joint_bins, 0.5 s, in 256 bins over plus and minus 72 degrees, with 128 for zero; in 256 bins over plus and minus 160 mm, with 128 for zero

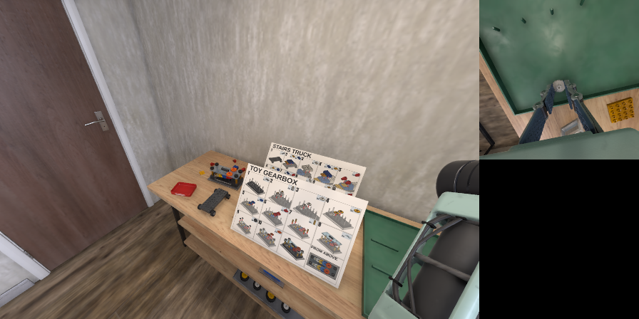R joints 30 47 -49 94 40 58 18, 268 -474 31, 0 0 -100, 94 -34 0, 26. Torso joints 230. Base. Head 14 31. Camera 7 156 629, 83 20 -52, 23 -97 0

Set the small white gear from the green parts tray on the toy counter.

128 128 128 128 128 128 128 15 128 128 128 128 128 128
